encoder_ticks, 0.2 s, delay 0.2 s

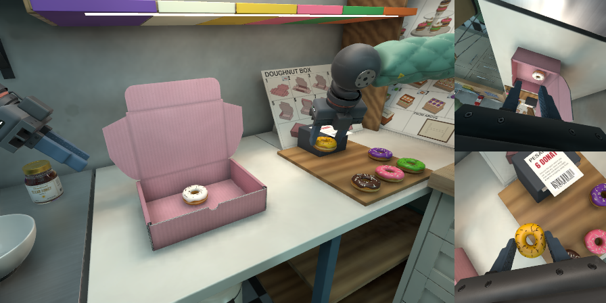R joints 114 70 -109 135 -108 89 -85, 615 -356 116, 37 -22 -90, -51 -86 0, 55. L joints 105 59 -98 109 132 -68 130, 705 197 184, -14 -63 -76, 99 -10 -10, 33. Torso joints 564. Base. Camera 246 170 354, 78 -47 -40, -53 -85 -4
3346,2846,804,3587,820,3059,1084,55,3240,2715,929,3284,3553,1270,3522,33,564,0,0,2048

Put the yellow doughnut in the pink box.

3330,2749,817,3576,826,2997,1034,55,3240,2715,929,3285,3552,1271,3522,33,565,0,0,2048
